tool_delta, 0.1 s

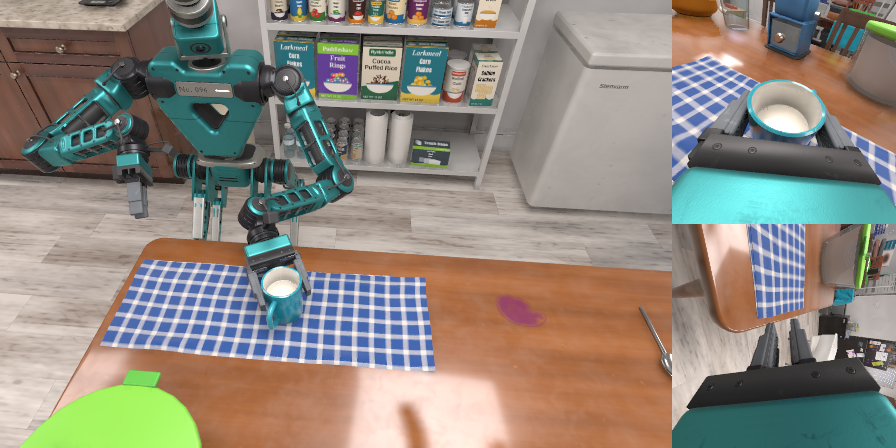R -446 655 728, 19 54 -82, 10 -84 -53, 20. L -99 692 520, 38 24 -89, -92 0 -39, 83. Camera 761, 0 69 72, 100 -1 0

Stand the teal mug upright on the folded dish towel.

R500500500 L500500500500500500483
